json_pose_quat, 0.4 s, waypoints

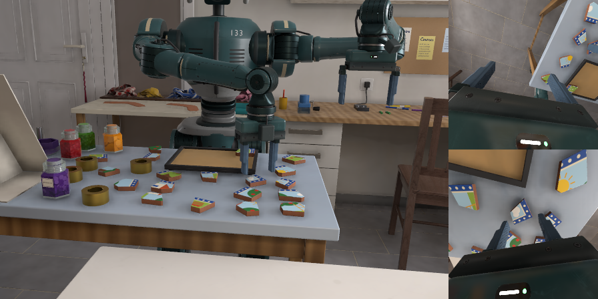R 484 124 44, 0 0 -100, -35 94 0, 60. L 397 391 202, 0 0 -100, 0 -100 0, 110. Base. Camera 1405 65 343, -96 -3 -27, -3 100 2
{"right": {"position": [0.484, 0.124, 0.044], "rotation": [0.002, 0.177, -0.984, 0.001], "gripper": 0.060}, "left": {"position": [0.397, 0.391, 0.202], "rotation": [0.000, 1.000, 0.000, 0.000], "gripper": 0.110}, "base": [0.000, 0.000, 0.000]}

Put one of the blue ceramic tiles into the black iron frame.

{"right": {"position": [0.487, 0.125, 0.042], "rotation": [0.000, 0.173, -0.985, -0.002]}}
